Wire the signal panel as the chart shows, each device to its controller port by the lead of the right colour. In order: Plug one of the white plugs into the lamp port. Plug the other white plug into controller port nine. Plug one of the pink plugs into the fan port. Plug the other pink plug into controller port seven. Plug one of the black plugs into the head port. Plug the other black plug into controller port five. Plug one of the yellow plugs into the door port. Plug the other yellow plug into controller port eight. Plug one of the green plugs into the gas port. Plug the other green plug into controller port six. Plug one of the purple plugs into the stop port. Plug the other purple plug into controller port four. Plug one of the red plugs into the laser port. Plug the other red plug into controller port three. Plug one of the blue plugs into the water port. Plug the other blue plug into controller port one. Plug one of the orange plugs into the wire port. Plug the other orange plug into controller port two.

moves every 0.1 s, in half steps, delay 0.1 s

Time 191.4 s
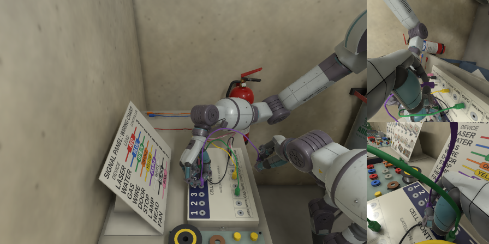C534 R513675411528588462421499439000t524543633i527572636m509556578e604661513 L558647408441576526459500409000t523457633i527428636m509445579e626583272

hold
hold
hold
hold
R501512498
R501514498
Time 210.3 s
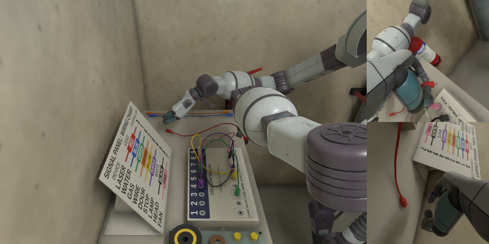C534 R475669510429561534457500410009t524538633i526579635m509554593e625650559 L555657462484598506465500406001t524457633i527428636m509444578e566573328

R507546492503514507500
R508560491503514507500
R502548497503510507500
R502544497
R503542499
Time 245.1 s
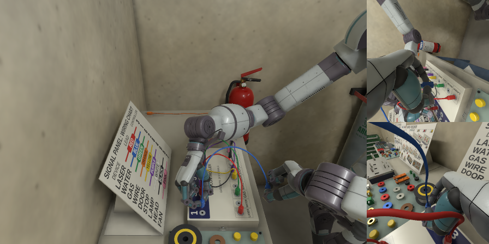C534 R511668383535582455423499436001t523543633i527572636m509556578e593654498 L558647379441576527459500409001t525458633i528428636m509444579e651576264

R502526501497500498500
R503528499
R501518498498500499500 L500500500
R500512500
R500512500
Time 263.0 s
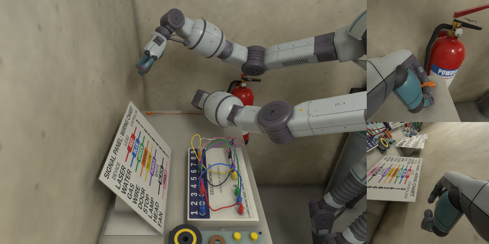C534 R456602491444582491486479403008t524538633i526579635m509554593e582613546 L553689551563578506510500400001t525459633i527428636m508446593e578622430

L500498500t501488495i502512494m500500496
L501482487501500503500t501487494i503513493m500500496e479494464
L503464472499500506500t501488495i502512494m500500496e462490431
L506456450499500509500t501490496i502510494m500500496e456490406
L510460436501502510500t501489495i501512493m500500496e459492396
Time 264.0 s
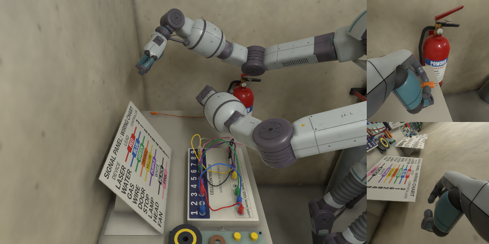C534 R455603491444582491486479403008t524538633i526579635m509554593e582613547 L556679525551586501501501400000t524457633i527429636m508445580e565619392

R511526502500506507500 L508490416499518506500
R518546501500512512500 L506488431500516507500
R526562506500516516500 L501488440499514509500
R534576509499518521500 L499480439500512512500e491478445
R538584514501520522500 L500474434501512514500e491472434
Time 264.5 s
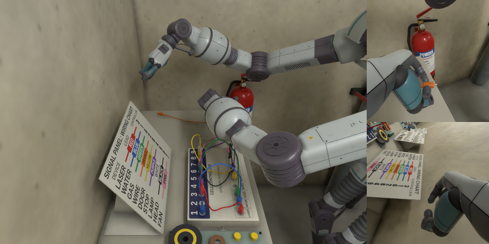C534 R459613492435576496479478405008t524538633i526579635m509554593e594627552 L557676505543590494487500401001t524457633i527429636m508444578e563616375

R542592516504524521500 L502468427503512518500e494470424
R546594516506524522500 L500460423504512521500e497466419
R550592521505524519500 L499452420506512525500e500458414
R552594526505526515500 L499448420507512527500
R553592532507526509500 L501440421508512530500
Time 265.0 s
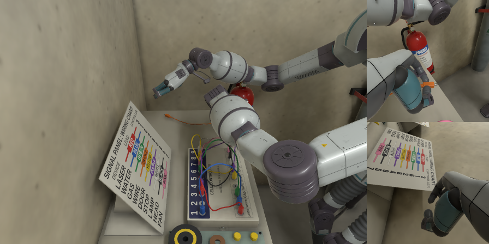C534 R469633497425565511465476409008t524538633i526579635m509554593e613643557 L557668487527596495478501403001t524457633i527429636m508444578e562609358

R553590536507526504500 L500436423508512533500
R551582542510524499500 L498434429510512534500
R548576548514524497500e564550478 L497436435510510534500e520454416
R548568557517524491500 L496442444509508531500e521456426
R547568561519526488500 L497450454508506526500
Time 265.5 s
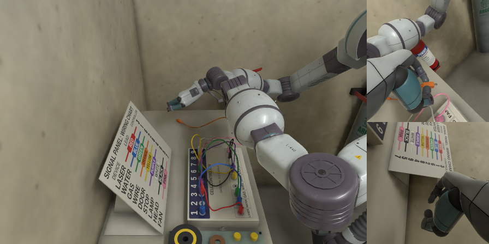C534 R484657509428561534446482418008t524538633i526579635m509554593e636660554 L555650467493600503467500405001t524457633i527429636m508444578e568595330

R548562568520526486500 L499470474503504514500
R546560567519524484500 Lt501488495i502512493
R528536547514516488500 Lt501490496i502511494
R509514520 Lt501494498i502507496
R499502502501502498500
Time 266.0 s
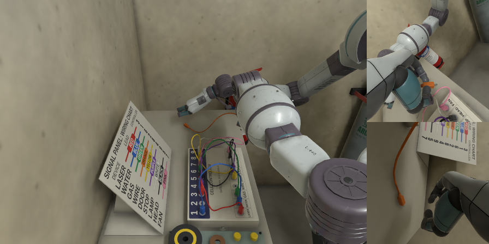C534 R495669525442561554431499427008t524538633i526579635m509554593e644663554 L554645463484599506465500406001t523457633i527429636m508444578e569593326

hold
Li501507496
hold
hold
hold
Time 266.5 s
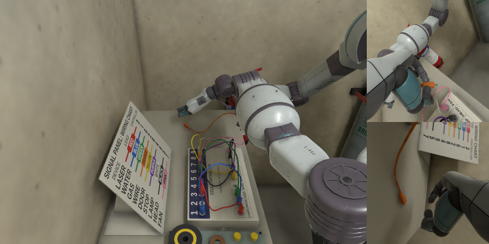C534 R495669524442561554431499428008t524538633i526579635m509554593e644663554 L554645463484599506465500406001t524458633i527429636m508444578e569593326

R499500497
L500498500
hold
hold
hold
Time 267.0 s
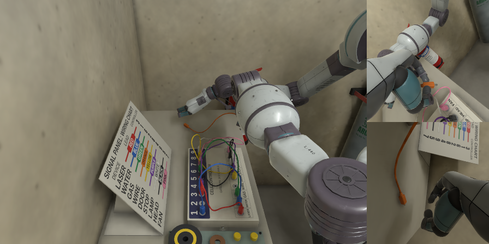C534 R495669524443561554431499428008t524538633i526579635m509554593e644663554 L554644463484599506465500406001t524458633i527429636m508444578e569593326

R507520488503512502500
R513540478507524504500
R515554474507524504500
R510548483505518503500 L499500497502500501500
R505546491
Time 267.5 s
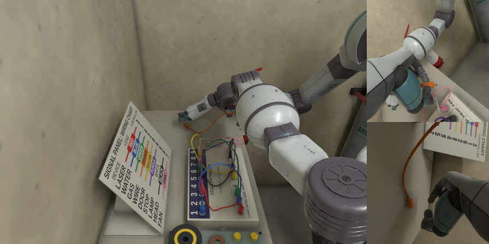C534 R497676521448559562423500436008t524538633i526579635m509554593e646671543 L554645463484599506465500406001t524458633i527429636m508444578e569593326

R504544498 L501500503
R502536501
R500528500
R500522500
R500518500
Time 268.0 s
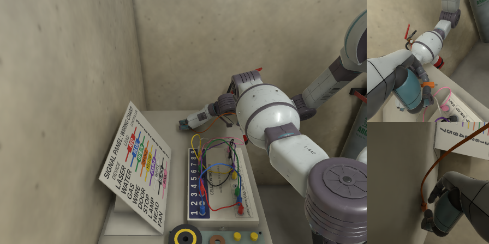C534 R498686521450558565421500439008t524538633i526579635m509554593e649674537 L554644463484598506465500406001t524458633i527429636m508444578e570593326

R500510500
R500504500
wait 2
R500502500t500502500i500496500
R500502500500498500500t500504500i500495500
Ri501495500
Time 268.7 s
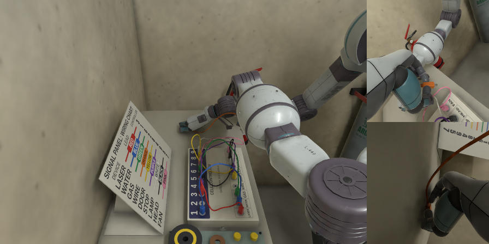C534 R498688520450558565421500439008t524538633i526578636m509554593e650675537 L554644463484598506465500406001t524458633i527429636m508444578e570593326

Rt500503500i501494500
Rt500503500i501494500
Rt500498500i500499499
Rt501502498i501497497m500500498
R501500503t501507496i501493495m500499496 Lt500493497i501508496
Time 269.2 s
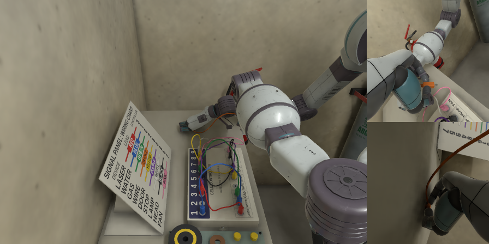C534 R498688520450558564421500438003t524541634i527573636m509554593e650674537 L554645463484598506465500406001t524458633i527429636m508444578e570593326

R504480500499500497500t502513494i503488494 Lt500492496i501509495
R508454498496500495500t502514494i503487494m500500496
R510432495489494491500t502511495i502489495m500500496
R512430491485488486500t502513494i501487493m500500496 L502502497
R510438492481480484500t502515493i501486492m500500496 L508506486501500503500
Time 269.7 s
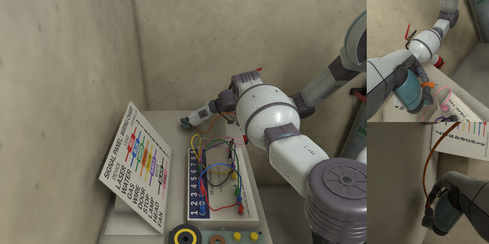C534 R500678519451563560423500436000t524543632i528572635m509554587e646670544 L554644463484598506465500406001t523458633i527429636m508444578e570593326

R507452492481476481500t502516492i502485491m500500496e472454558 L514508476501500505500
R505460491482472480500m500500496e471452557 L518510466503500507500
R504466489483470478500m500500496e468452553 L521510466503500507500
R504472489481472477500m500501497 L519512465503500507500
R503472488482474475500 L518510466502500508500t501491496
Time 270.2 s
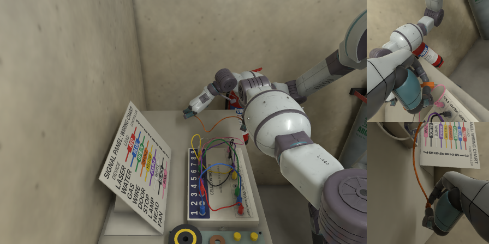C534 R502669516451577541437501422000t523543632i527572635m509554581e641661556 L557646457480598508465500406001t523458633i527429636m508444578e574594319

R502470485481478473500 L518510462502500508500t501492497
R498468480481482470500 L518510457504500509500
R494466464480492467500 L513508454504500509500
R488466451478500466500 L512508453505500508500
R481468435479508464500 L508506456503500507500e539492454
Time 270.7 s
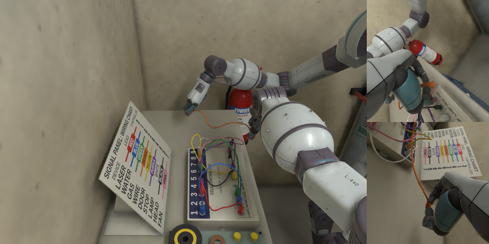C534 R502660509468593519451501413000t523543632i527572635m509555579e624650558 L562649446471595511465500406001t523458633i527429636m508444578e585595304

R474472426481512465500 L504502458502500508500
R470472414482514468500t504514493i503486492m500501499 L500498461502500508500
R471478408481514470500t504513493i503487492 L500502461503500507500
R473478400479516473500t503509496i502491495m500501498 L500500461503500507500
R476478397480516474500t501506497i500494497 L499500460502502508500
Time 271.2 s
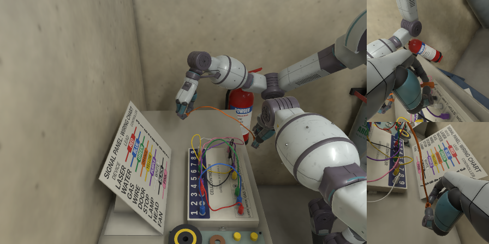C534 R498655490495600505443501418000t524543632i528572635m509556578e607647545 L562649436465593513465500406001t523458633i527429636m508444578e593594296

R479486394479516476500 L500500461502502508500
R482490394480516479500t501506497m500500501e457506420 L501500459503500507500
R488496395484514481500t502507497i501493497e469512423 L501500456503500507500
R494498394484512484500t502506497i501494497 L499500455504502509500
R497498391487512487500 L498498457504502509500
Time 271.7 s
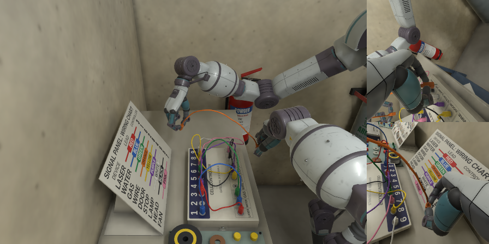C534 R493651462516598487433501426001t524543632i527572635m509556578e594648525 L562649426459590516465500406001t523458633i527429636m508444578e604592286

R501504393488512488500t501507497i501493497 L500500458503502507500
R502502392489512491500e488504451 L500500458503502507500
R500500391489510491500e485492470 L497500459502502508500
R499500392488510493500e480480490 L497500459502500508500
R499500392488510493500t502509496i502492495e478474498 L497500459503500507500
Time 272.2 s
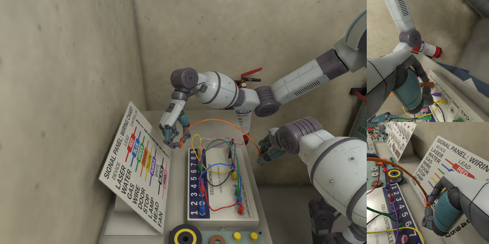C534 R494651430525593474425502434001t524542632i527572635m509556578e588647510 L561649414452585519463500407001t523458633i527429636m508444578e619588276

R501502393488512493500t502511495i502490494e477474496 L496500456503502507500
R503504394486512492500t502513494i502488493e482482480 L495500453502502508500
R508510397485512491500t502514493i502487492e496504460 L495498446504502509500
R518518404482512491500t503516492i503485491e506516466 L494498443504504509500
R542540422483510494500e524532496 L492498446504504509500
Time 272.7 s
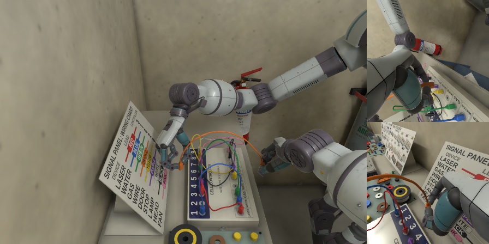C534 R495652402530587461419501441001t524543632i527572635m509556578e584644504 L560648401446581523461500408001t523458633i527429636m508444578e633584269

R562560451486506496500t503518492i503483491e546550513 L492498455503502507500
R572578480490504497500e563564519 L492498458503502507500
R569578494e564560522 L492496458503502507500
R544550501497500501500t501515493i496486493 L494498471501502505500
hold
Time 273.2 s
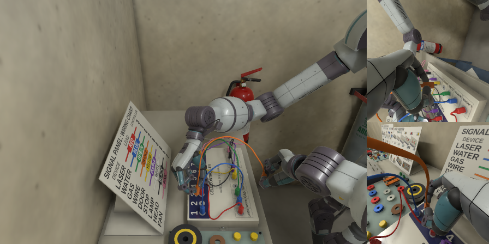C534 R510668392530583453416499445000t525543633i536570635m509556578e596656508 L558647390442577527459501409001t523458633i527429636m508444578e643580266

Rt502517491i496484491
R497504501t502513494i498486493
Ri500486492 L500500500
Rt503516492i503484490
Rt503518491i504482489
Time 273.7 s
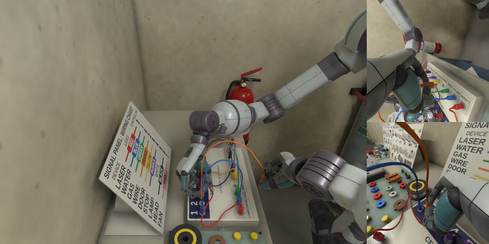C534 R511669392530583452417499445000t523543633i527571636m509556578e597656508 L558648389441576527459500409001t523458633i527429636m508444578e643580266

Rt503519490i504481488 L501500498
L501500498
hold
hold
hold
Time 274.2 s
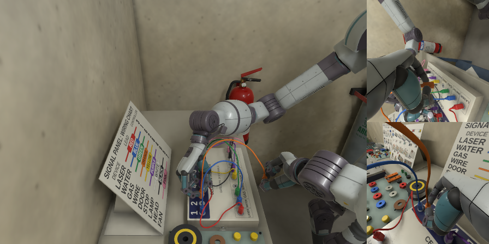C534 R511669392530583452417499445000t523543633i527571636m509556578e597656508 L558647389441576527459500409001t523458633i527429636m508444578e644580266

hold
R503514499
R505526499499500502500
R505528499
R503520499
R500514500
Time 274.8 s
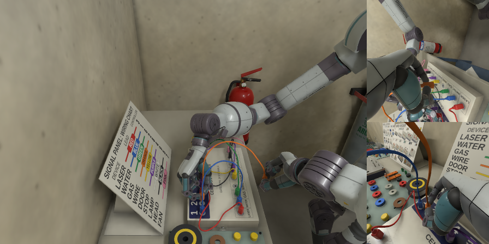C534 R512672392530583452417498445000t523543633i528571636m509556578e598658508 L558647389441576527459500409001t523458633i527429636m508444578e644580266

R500514500
R498512499
R498512499
R500512500
R500514500
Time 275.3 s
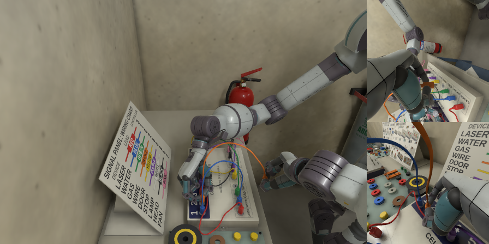C534 R512674392530583452417498445000t523543633i528571636m509556578e599658507 L558647389441576527459500409001t523458633i527429636m508444578e644580266

R500516500
R500516500
R500518500
R500520500
R501522498
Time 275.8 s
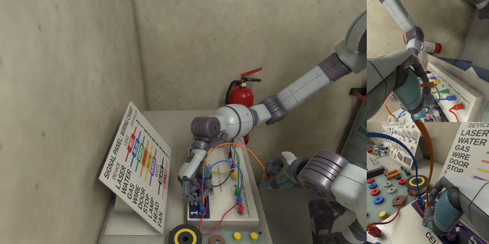C534 R512675392529583452417498445000t524543633i528572636m509556578e599659507 L558647389441576527459500409001t523458633i527429636m508444578e644580266

R499524497
R499526497
R501524498
R501520498
hold
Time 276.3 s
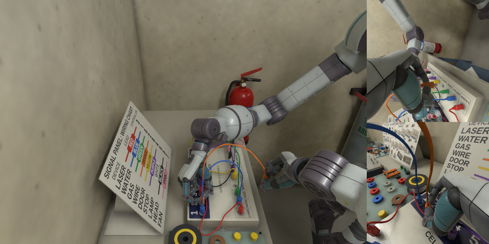C534 R512677392529583452417498445001t524543633i528571636m509556578e600659507 L558647389441576527459500409001t523458633i527429636m508444578e644580266

hold
R500512500500500500500t503517492i503483490m500499502
R500504500t502509496i501492495m500499506
R499502502t501499500i500503499m500499510
Rt501495501i499507500m500501509
R500500500t501494501i499508500m500500507
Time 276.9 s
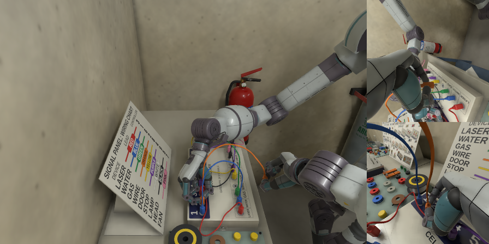C534 R512677392529583452417498445002t524542633i527573635m509555586e600659508 L558647389441576527459500409001t523458633i527429636m508444578e644580265

Rt500495501m500499505
Ri500501500 L500500500
R502498501t499498500 L501500503
R502484501 L507500523507498500500
R499470502 L513500548514496499500
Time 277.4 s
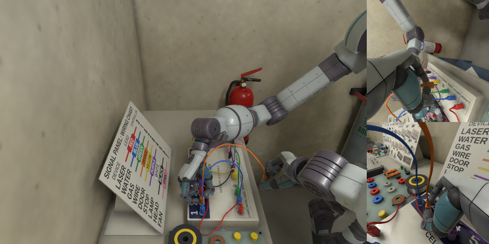C534 R512676392529583452417498445010t524536633i526579635m509554593e600659508 L558647389441576527459500409001t523458633i527429636m508444578e643580266

R495452501 L518500567518492501500t500491496i502510494
R487442502t500501500 L515502572518488501500
R470440503502496501500 L501504557512484503500t501489495i503512493e468516511
R455448506504492500500t500502500 L488506539505480503500t502487494i503513492e469520512
R444454508506490501500 L473508526500478504500t502486493i503515491e472536516
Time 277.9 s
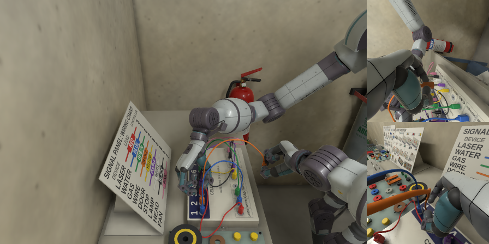C534 R508663393529583453417497444009t524537633i526579635m509554593e592652507 L560647404437572530469512406001t523457633i528429636m508444578e636585269

R444458508508488502500 L462514521498474503500t502484492i502516490e472556520
R454464507506486501500 L452518518496470502500t501482491i501518489
R469466505504484500500 L448518518493466503500t502482491
R486472503503484499500 L450518514493462503500
R497474501501484498500 L461516511495460504500
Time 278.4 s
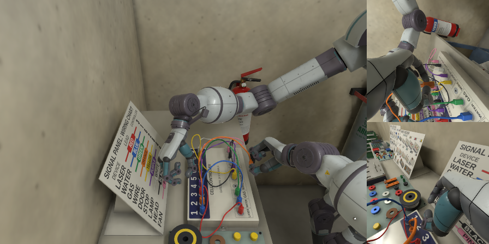C534 R497653395534586461425500434008t524538633i526579635m509554593e580640502 L549651409431572510493508401000t523457633i529429636m508444578e627602276

R501472498501482498500 L473512510497460505500
R499472497501480498500 L486508508499460506500
R499474497499478497500 L491506507501460505500
R499476497499476497500 L494506506500462507500
R500476496500476496500 L496504507500462507500
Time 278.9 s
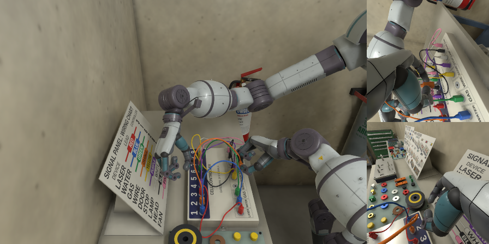C534 R497646395542585468438501422008t524538633i526579635m509554593e575633498 L543654410430570486527508404000t523457633i528429636m508444578e622620286

R500478496499476495500 L499504506500462507500e482568554
R500480496497474493500 L500504504499460509500
R501482494497472493500 L500504504498460508500
R501484494498472492500 L500506504498462508500
R501486491499472490500 L497504505497462510500e476562572
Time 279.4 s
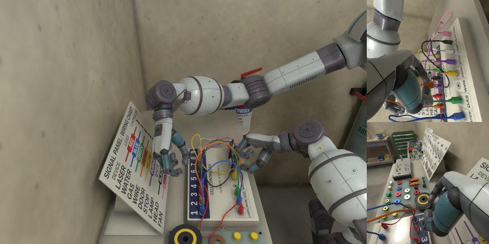C534 R498641394553582477458502409008t524538633i526579635m509554593e569622488 L543655410435566463557511418000t523457633i528429636m508444578e618638300

R501490491499470490500 L498508503495462509500
R503492488500468488500e472428441 L498508503493462508500
R504494486498468487500e473416437 L496516502491462507500
R503494488500472488500e478410428 L493530503491466507500
R503498488500474488500e486406410 L492548502490472505500
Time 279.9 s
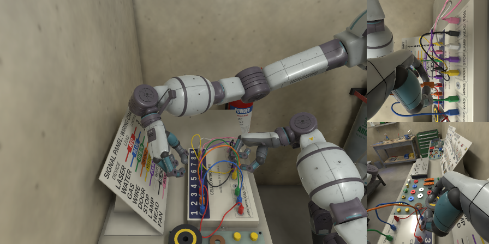C534 R499638392565575492485503401008t524538633i526579635m509554593e562604472 L542657410446560442579513440000t523457633i528429636m508444578e613651318

R503500490501480491500e493418414 L493548500491478504500
R504500493e498454450
Re500482484
Lt503483492i502518490
L502504501t503487494i501514492
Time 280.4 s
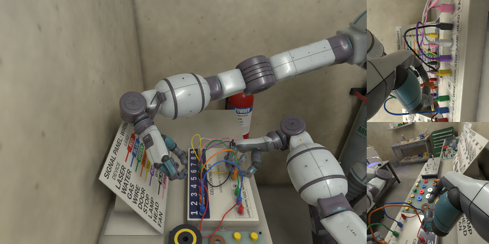C534 R500637391569572499496503400008t524538633i526579635m509554593e561593461 L541664410452556433586513450000t523457633i528429636m508444578e613654324

Lt502491496i500510494m500500499
R498500499 Li501509495
L497502498
L497502498m500500501
hold
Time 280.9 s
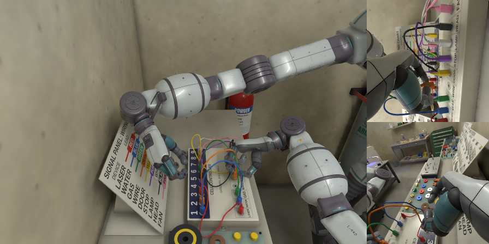C534 R500637391569572499496503400008t524538633i526579635m509554593e561593461 L541664410452556433586512450001t523457633i527429636m508444577e613654324

hold
L499512497502492501500
L500522496503484502500
L503528495503482502500i502511494
L504524498503484502500i502510495
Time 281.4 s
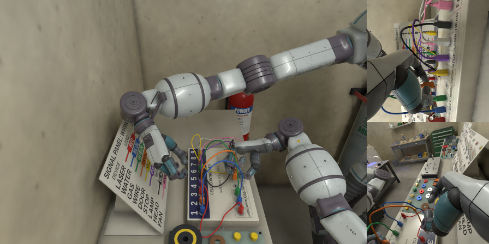C534 R500637391569572499496504400008t524538633i526579635m509554593e561593461 L541667409457557430589514456001t523457633i527429636m508444578e614657327

L502520497502488501500
L501516498
L500514500
L502512501
L503508502
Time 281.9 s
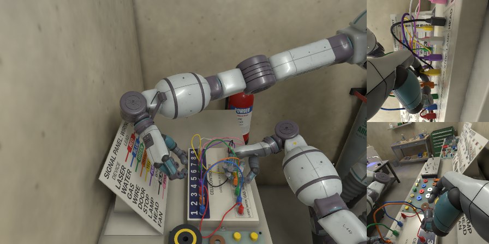C534 R500637391569572499495503400008t524538633i526579635m509554593e561593461 L542672408461558428591515462001t523457633i527429636m508444578e616659329

L506504501e498498496
L502504501t502489496i502511494
L498506499t502487495i502513493
L498506499t503485493i503515491
L498506499t503484492i503517490
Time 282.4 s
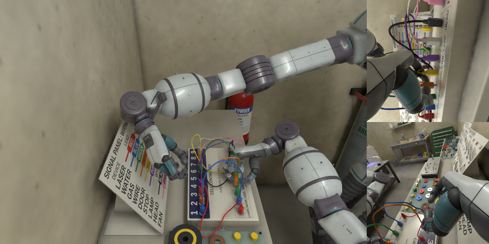C534 R500637391569572499495503400008t524538633i526579635m509554593e561593461 L542673409461558428591515462001t523457633i527429636m508444578e615659328

Lt504482491i504518489
Lt503481491i502519488
hold
hold
hold
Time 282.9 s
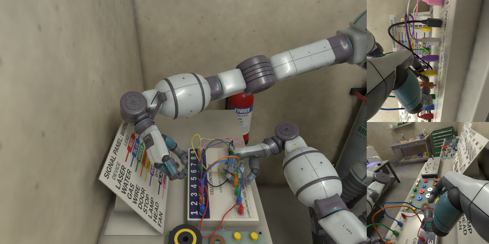C534 R500637391569572499495503400008t524538633i526579635m509554593e561593461 L542673409461558428591515462000t522457633i527429636m508444578e616659329

hold
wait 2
L498506496
L499510495
L499512495
L497514493
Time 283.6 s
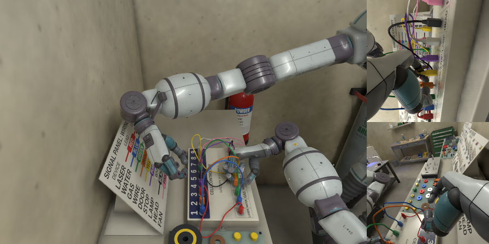C534 R500637391569572499495503400008t524538633i526579635m509554593e561593461 L543674409461558429591515462000t522457633i527429636m508444578e616659328

L497516493
L497518493498500499500
L497520493
L498522492
hold
